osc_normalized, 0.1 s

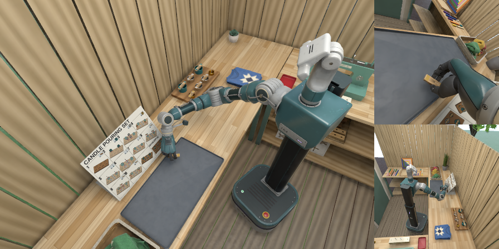R 484 -386 62, 0 2 -100, 56 83 1, 15, tips 15 32 124, 24 62 125, 6 62 125, -10 41 61, -22 40 55. Base. Camera 771 217 1187, -34 -51 -79, -78 62 -6

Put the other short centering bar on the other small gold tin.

[-0.099, -0.064, 0.008, 0.002, 0.000, -0.042, 1.00, 0.000, 0.000, 0.000, 0.000, 0.000, 0.000, 0.000, 0.000, 0.000, 0.000, 0.000, 0.000, 0.000, 0.000, 0.000, 0.000, 0.000, 0.000]
